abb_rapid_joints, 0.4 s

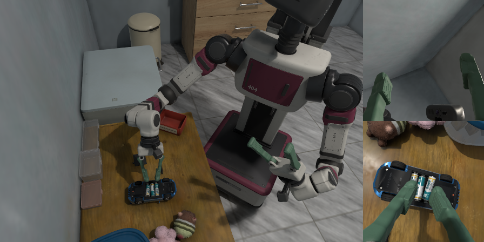R joints 23 34 92 -128 80 -31, 521 -219 106, 48 35 -80, 64 -76 5, 20. L joints 8 20 126 145 -40 38, 390 87 383, 18 -66 73, 22 75 62, 100. Torso joints 357. Camera 827 75 909, -56 -33 -76, -53 84 3
T_ROB_R: MoveAbsJ [22.7,33.8,91.9,-128.0,80.1,-30.8], vmax, fine, tool0;
T_ROB_R: g_MoveTo 20.0;
T_ROB_L: MoveAbsJ [8.5,20.0,126.2,144.8,-40.0,37.7], vmax, fine, tool0;
T_ROB_L: g_MoveTo 100.0;
Set_torso [356.6];

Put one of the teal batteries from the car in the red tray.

T_ROB_R: MoveAbsJ [25.1,30.4,84.6,-127.5,69.5,-36.3], vmax, fine, tool0;
